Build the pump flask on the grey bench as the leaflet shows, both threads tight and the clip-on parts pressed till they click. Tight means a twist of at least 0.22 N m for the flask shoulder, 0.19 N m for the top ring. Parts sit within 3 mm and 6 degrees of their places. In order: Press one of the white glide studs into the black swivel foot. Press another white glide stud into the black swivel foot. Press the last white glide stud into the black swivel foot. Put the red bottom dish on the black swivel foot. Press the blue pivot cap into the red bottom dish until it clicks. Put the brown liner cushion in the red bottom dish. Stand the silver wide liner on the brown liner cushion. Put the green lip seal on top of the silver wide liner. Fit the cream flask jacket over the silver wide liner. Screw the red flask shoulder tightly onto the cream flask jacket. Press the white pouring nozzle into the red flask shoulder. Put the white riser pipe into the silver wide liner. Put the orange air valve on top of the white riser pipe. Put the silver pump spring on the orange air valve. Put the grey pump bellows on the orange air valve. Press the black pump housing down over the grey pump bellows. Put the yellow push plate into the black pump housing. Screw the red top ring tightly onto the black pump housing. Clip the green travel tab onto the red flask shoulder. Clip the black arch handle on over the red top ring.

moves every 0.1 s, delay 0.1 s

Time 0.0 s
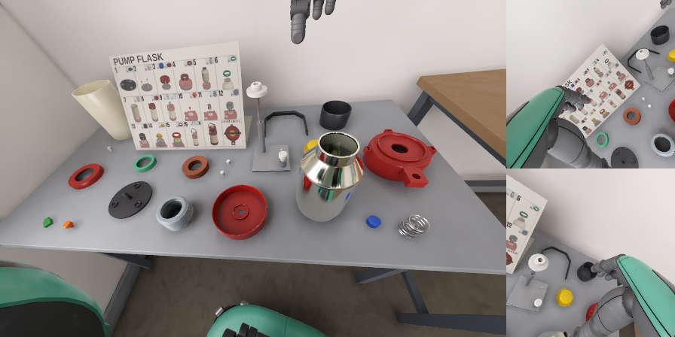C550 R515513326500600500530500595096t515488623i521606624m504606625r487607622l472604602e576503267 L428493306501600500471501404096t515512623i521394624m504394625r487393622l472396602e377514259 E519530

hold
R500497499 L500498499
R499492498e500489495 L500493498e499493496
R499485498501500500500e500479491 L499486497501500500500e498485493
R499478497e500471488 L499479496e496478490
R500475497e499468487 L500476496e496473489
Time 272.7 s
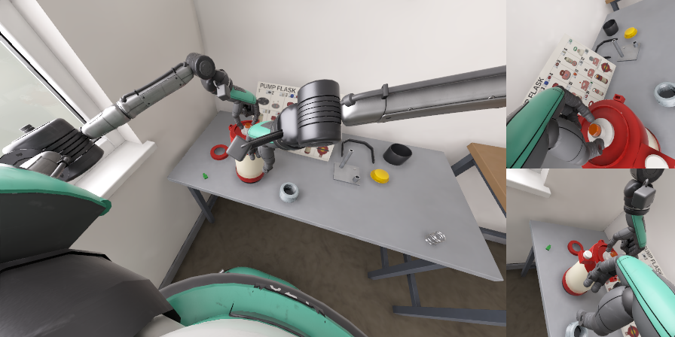C552 R503580320498600502453498588034t515522624i524571625m506571625r490540566l478539559e593506272 L491589373501600499411501454017t515475624i516431625m506456571r490459565l479460558e408555309 E519548

L500471500m500500502l500501501
L500477500
L500486500
hold
hold
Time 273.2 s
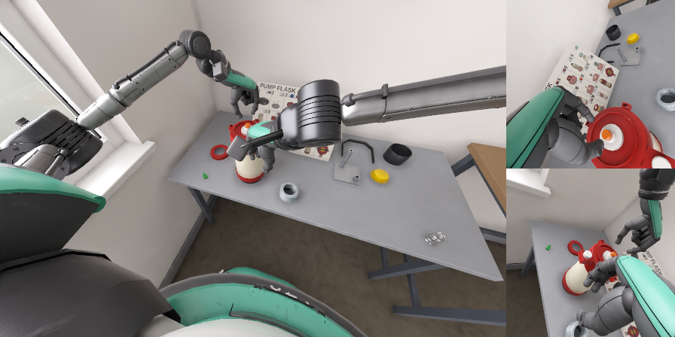C552 R503580320498600502453498588034t515522624i524571625m506571625r490540566l478539559e593506272 L492578373501600499411501454017t515475624i516431625m506456574r490460566l478461560e409552310 E519548

hold
R506502499
R514505498t500499500m500501500
R528510495
R540514494i500501500m500502500
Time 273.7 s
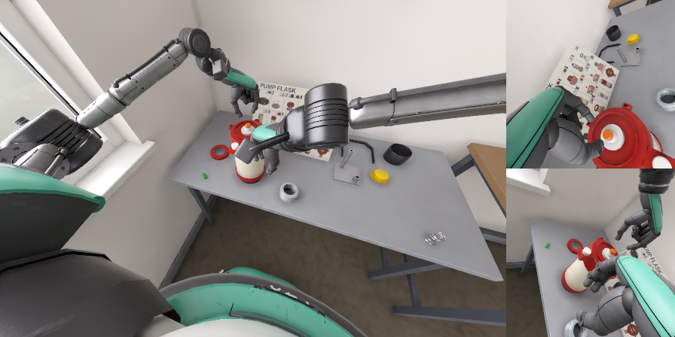C552 R506582320498600502453497588034t515522624i524571625m506571625r490540566l478539559e595506271 L492578373501600499411501454017t515475624i516431625m506456574r490460566l478461560e409552310 E519548

R549517492e534511470
R553519492t500498500i500502500m500502500e534510465
R555519491500500499500e533512461
R555520491i500502500e529513460
R555520491m500501500e526514458
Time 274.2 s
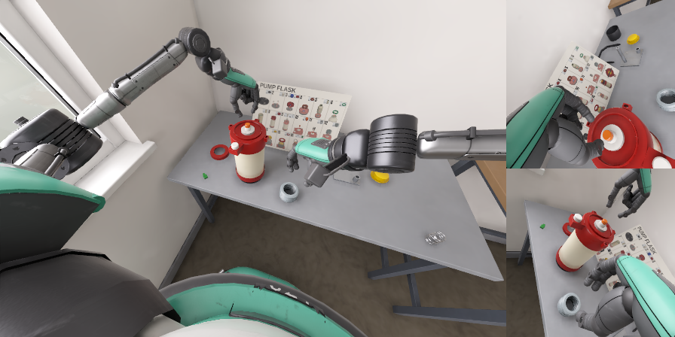C552 R534591316498600502453497588039t514520624i524574625m506574625r490540566l478539559e615513252 L491578373501600499411501454017t515475624i516431625m506456574r490460566l478461560e409552310 E519548

R555519492t501498500i500502500m500502500e526524454
R555519492499500499500e525532452
R556520491499501499500t500498500i500502500m500502500e518532452
R555520491e512525455
R555520491t500498500i500502500m500501500e507521458
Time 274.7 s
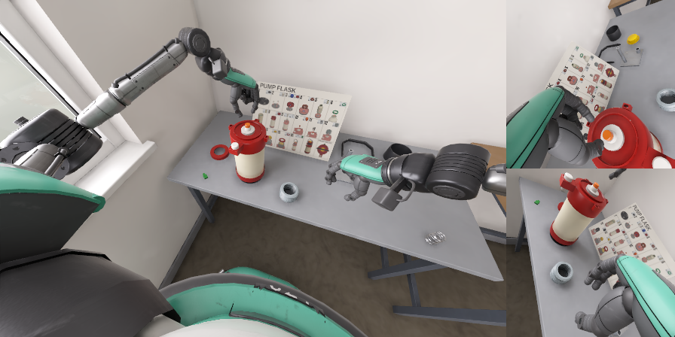C552 R561601312498600501453498588043t515518624i524576625m506577625r490540566l478539559e625526228 L491578373501600499411501454017t515475624i516431625m506456574r490460566l478461560e409552310 E519548

R555520491i500501500m500501500
R556519491500500499500t500498500i500501500m500502500
R555519491i500501500
R555520491499500499500t500498500i500502500
R555520491m500501500
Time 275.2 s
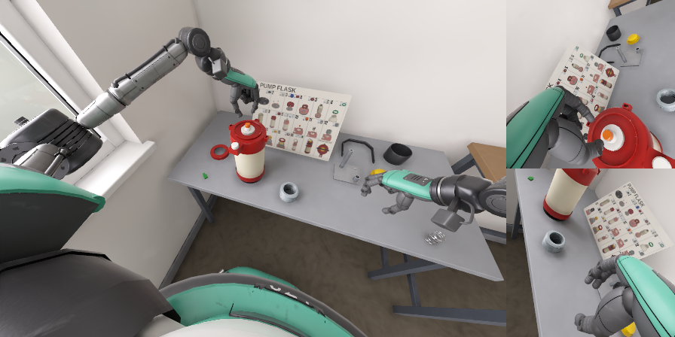C552 R585610308498600501453498588047t515516624i524578625m506579625r490540566l478539559e627532214 L491578373501600499411501454017t515475624i516431625m506456574r490460566l478461560e409552310 E519548

R555520491t500498500i500502500m500502500
R555519492
R555519492500500499500m500501500
R555519491
R554519491
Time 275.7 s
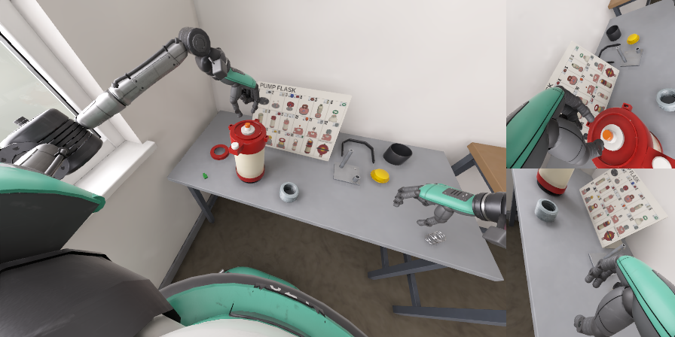C552 R616621304499600501454499589051t515514624i524580625m506580625r490540566l478539559e626535209 L491578373501600499411501454017t515475624i516431625m506456574r490460566l478461560e409552310 E519548

R554520491
R554520491499500499500
R554520491
R553520492
R549521492
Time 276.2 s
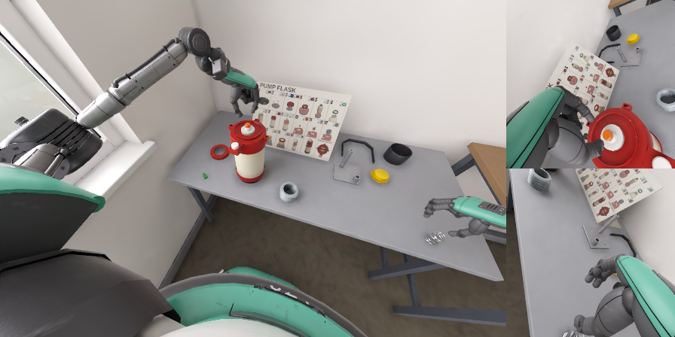C552 R642631300499600500454500589051t515514624i524580625m506580625r490540566l478539559e626539216 L491578373501600499411501454017t515475624i516431625m506456574r490460566l478461560e409552310 E519548

R542522493e497521523
R526521496e495521515
R511518498500500499500e496517509
R502510499
hold
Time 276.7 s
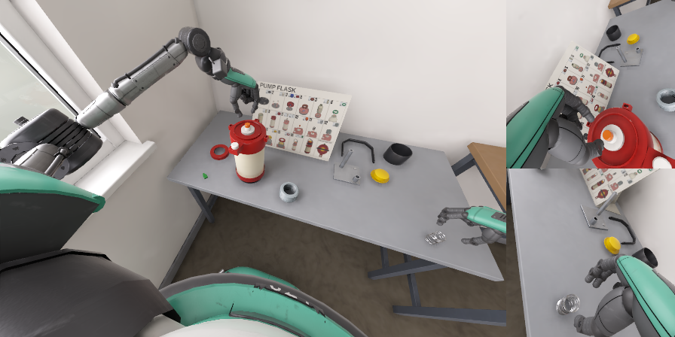C552 R654640298499600500453499588051t515514624i524580625m506580625r490540566l478539559e625547223 L491578373501600499411501454017t515475624i516431625m506456574r490460566l478461560e409552310 E519548

R500500500500500499500
hold
hold
R499506499
R498513498t500501500i500498500m500498500
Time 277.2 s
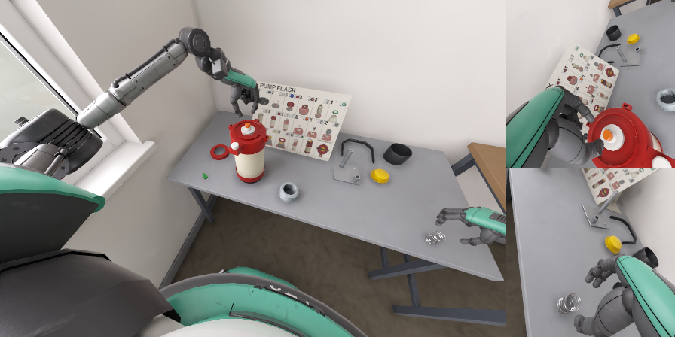C552 R654641298500600500453500588051t515514624i524580625m506580625r490540566l478539559e625547224 L491578373501600499411501454017t515475624i516431625m506456574r490460566l478461560e409552310 E519548

R498522498t500505500r500500499l501500500e495517504
R499526498t500502500i500498500m500498500r501500500e493521506
R499525498t500503500e493521507
R500518500t501507499i500496499m500496499r500500498l500500498e494516507
R500510500t500501500i500499500m500499500r499500500l500499500e496510503
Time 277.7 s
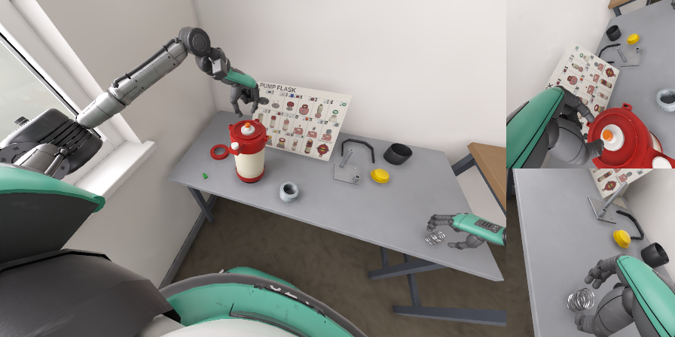C552 R653652297500600500453500588043t515519624i524577625m506577625r491540565l479539559e622556227 L491578373501600499411501454017t515475624i516431625m506456574r490460566l478461560e409552310 E519548

Rt500498500l500500501
R500500500
Rt500502500i500497500m500498500r500500501
Rt500504500i500495500m500495500
Rt500504500i500495500
Rt500504500i500495500m500495500
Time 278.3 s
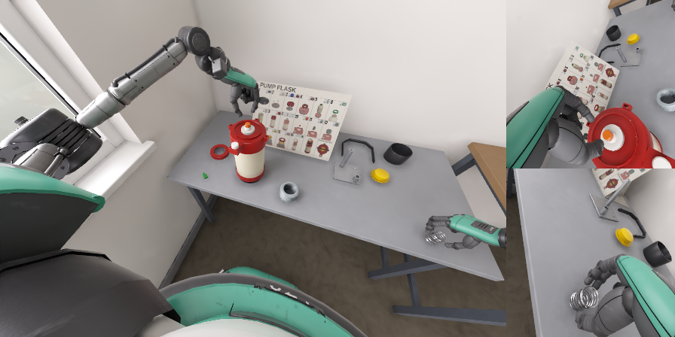C552 R653652297500600500453500588040t515520624i524574625m506575625r490540566l479539560e622557227 L491578373501600499411501454017t515475624i516431625m506456574r490460566l478461560e409552310 E519548

Rt500503500i500495500m500495500
Rt500503500i500495500m500495500
Rt500503500i500495500m500495500
Rt500499500i500495500m500495500
Rt500502500i500499500m500499500
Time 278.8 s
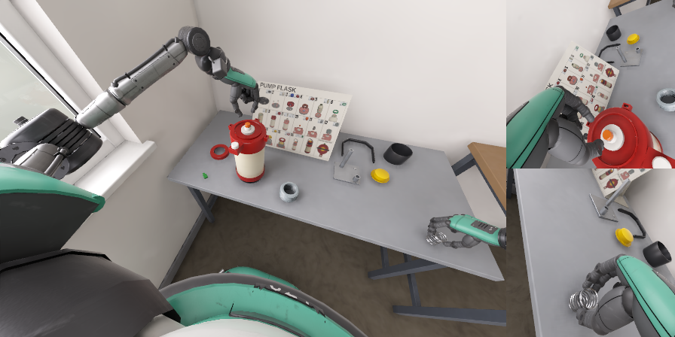C552 R653652297500600500453500588028t515523624i524566626m506566626r490540566l479539560e622557227 L491578373501600499411501454017t515475624i516431625m506456574r490460566l478461560e409552310 E519548

Rt500507499i499499499m500499499r500501498l500500499
Rt501511498i499498499m500498499r500500497l501500497
Rm500497498r500500497
Ri500495499m500495498r500500497l501500497
Rr500500497
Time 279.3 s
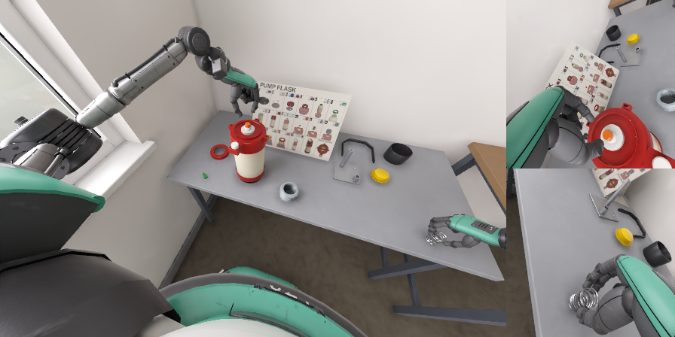C552 R653652297500600500453500588027t515525624i524567625m506567625r490540563l479539557e622557227 L491578373501600499411501454017t515475624i516431625m506456574r490460566l478461560e409552310 E519548

R500496500r500500497l500500498
R500491500r500500497l500500498
R500485500
R500484499r500501497l500501498
R500487499
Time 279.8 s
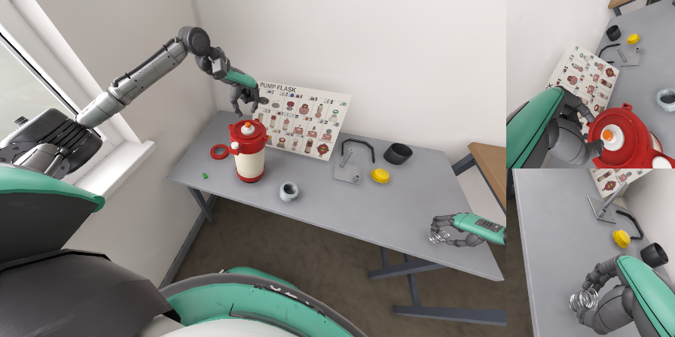C552 R653648297500600500453500588027t515525624i524566625m506567625r490540559l479540553e623554224 L491578373501600499411501454017t515475624i516431625m506456574r490460566l478461560e409552310 E519548

R500493500
Rr500501499l500501498
hold
hold
R495496502r500501499 L494501501500499500500
R488492505 L486503502500497500500
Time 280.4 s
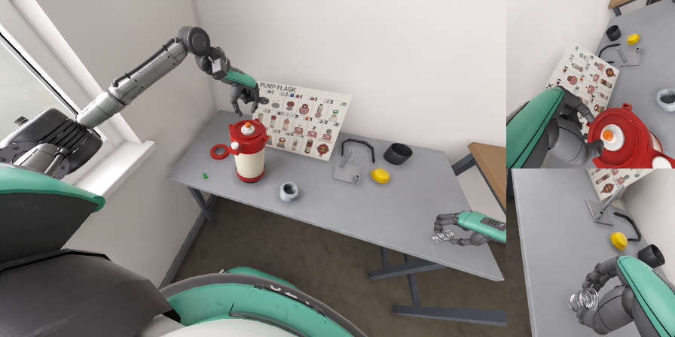C552 R653646297500600500453500588027t515525624i524566625m506567625r490541557l478541551e623553223 L491578373501600499411501454017t515475624i516431625m506456574r490460566l478461560e409552310 E519548

R478485511 L473506505500494500500
R469480516 L461508508500492500500
R461474520 L452511510500490500500e473490480
R457472521 L447512511501489501500
R455471522 L446512511500489501500
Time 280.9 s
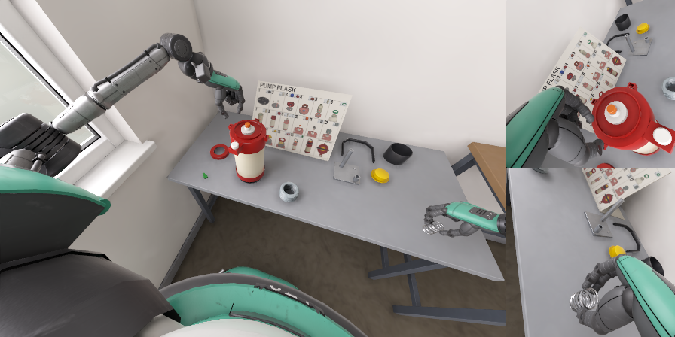C552 R642639303500600500453500588027t515525624i524566625m506567625r490542556l478541551e625547219 L477581376501600499417501444017t515475624i516431625m506456574r490460566l478461560e401551304 E519548

R455473521 L446513511500489501500
R455473522 L447512512500488500500
R454473523 L447512512500488500500
R453474523 L449512510500489500500
R453476523 L455511509500491501500
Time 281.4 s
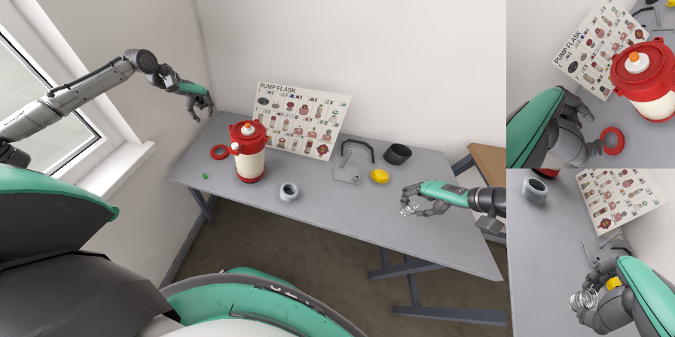C552 R617624315500600500453500588026t515525624i524566625m506567625r490542556l478541551e626542219 L447588382501600500431500428017t515475624i516431625m506456574r490460566l478461560e388544292 E519548

R453478523 L467507507500493501500
R452479524 L480504505500495500500
R452480524 L490502502
R451480524
R451480524e495498531
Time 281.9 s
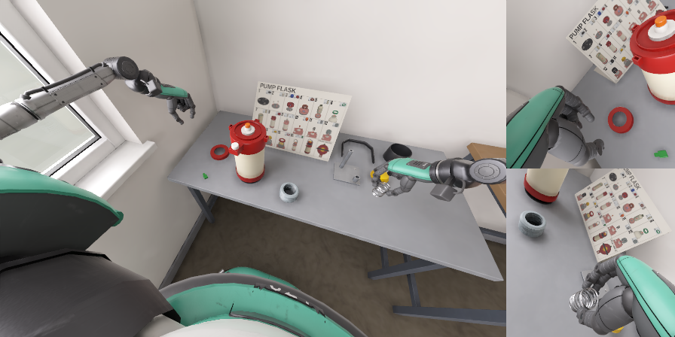C552 R593614326500600500453501588026t515525624i524566625m506567625r490542556l478541551e625542229 L435591384501600500438500422017t515475624i516431625m506456574r490460566l478461560e386542289 E519548

R451481523e494496532
R451481523e492496533
R451481524
R451480524500501501500
R452481524
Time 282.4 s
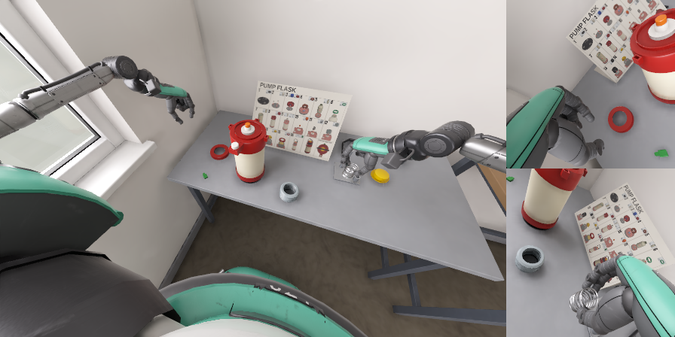C552 R571605337501600499453501588026t515525624i524566625m506567625r490542556l478541551e622541242 L435590384500600500438500422017t515475624i516431625m506456574r490460566l478461560e386542289 E519548

R452481523 L500500500
R451481523e478494538
R451480524e475492538
R451480524e472492537
R452481523e469494536
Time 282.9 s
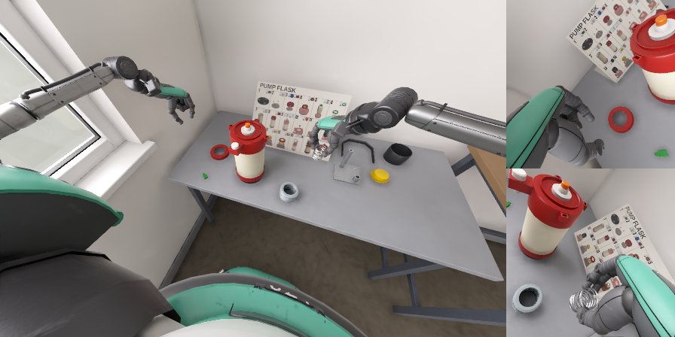C552 R547596348500600499454501589026t515525624i524566625m506567625r490542556l478541551e611539261 L435591384500600500438500422017t515475624i516431625m506456574r490460566l478461560e386542289 E519548

R451481523e467493533
R451481523e464492532
R451481524e461492529
R452481523e458492528
R452480523e455491525
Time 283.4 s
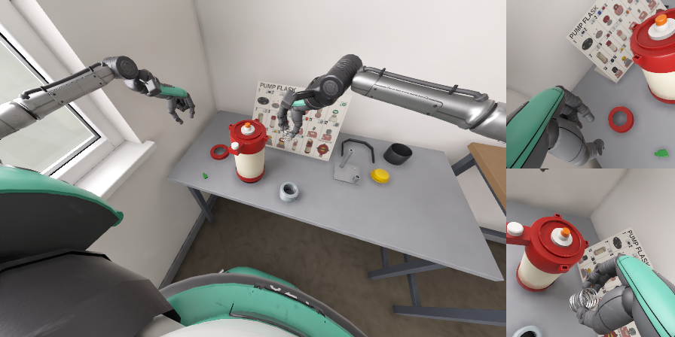C552 R520586361500600499454501589026t515525624i524566625m506567625r490542556l478541551e589534281 L435591384500600500438500422017t515475624i516431625m506456574r490460566l478461560e386542289 E519548

R452482523e452492522
R452480524e448492519
R455484522e448493515
R460488519
R474497512501500501500
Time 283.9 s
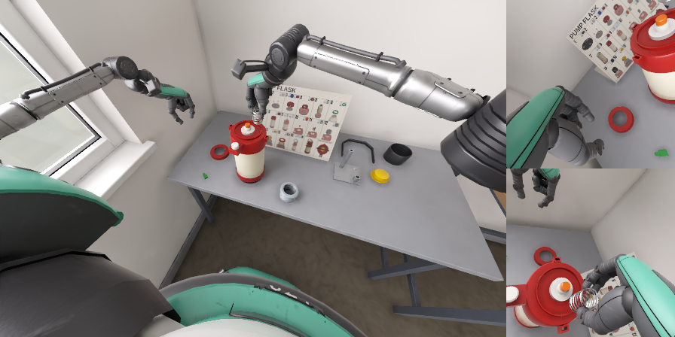C552 R496577372501600499454501589026t515525624i524566625m506567625r490542556l478541551e564531289 L435591384500600500438500422017t515475624i516431625m506456574r490460566l478461560e386542289 E519548

R489506505
R500508501
hold
R501500500
hold
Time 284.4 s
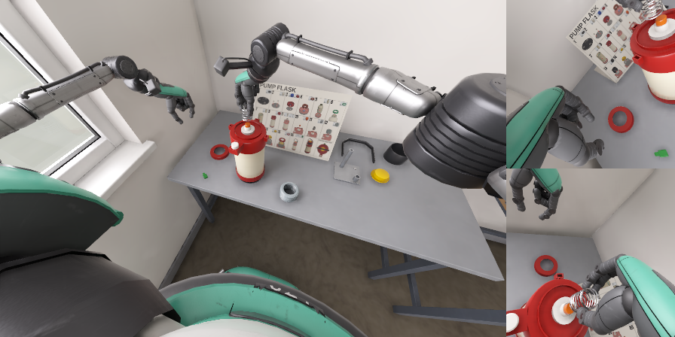C552 R492578374500600500454500589026t515525624i524566625m506567625r490542556l478541551e560532290 L435590384500600500438500422017t515475624i516431625m506456574r490460566l478461560e386542289 E519548

hold
hold
hold
R501499500
R501499500
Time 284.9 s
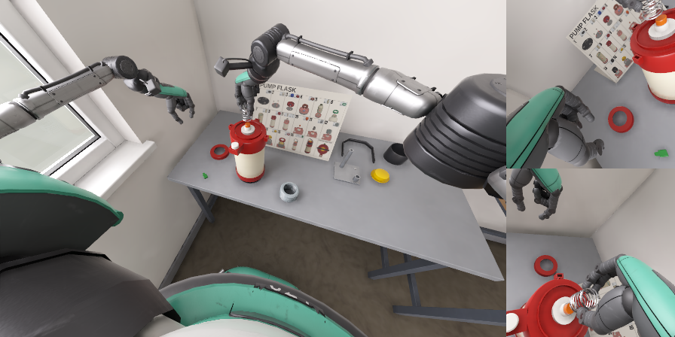C552 R492578374500600500454500589026t515525624i524566625m506567625r490542556l478541551e560532290 L435590384500600500438500422017t515475624i516431625m506456574r490460566l478461560e386542289 E519548

hold
hold
R500502496499500499500
R500504493
R500506492499500499500
R501508494
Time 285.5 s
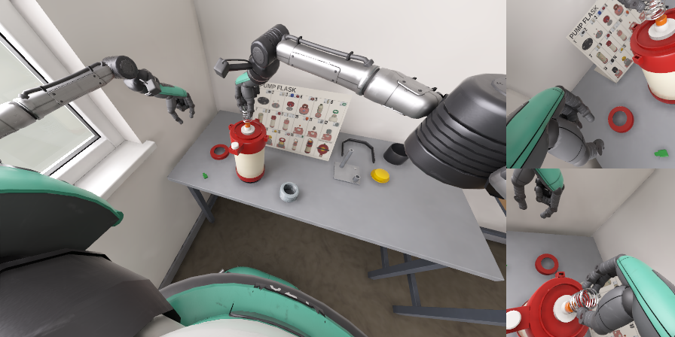C552 R492579373501600499454501589026t515525624i524566625m506567625r490542556l478541551e562532290 L435590384500600500438500422017t515475624i516431625m506456574r490460566l478461560e386542289 E519548

R500510497499500500500
R500510499
R499510500
R500510500
R500509500
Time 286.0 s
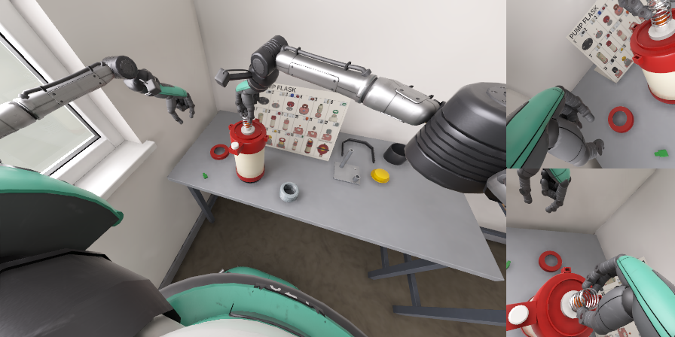C552 R492584371501600498454502589026t515525624i524566625m506567625r490542556l478541551e562535290 L435590384500600500438500422017t515475624i516431625m506456574r490460566l478461560e386542289 E519548

R501507499
R500504499
hold
R500500500
hold
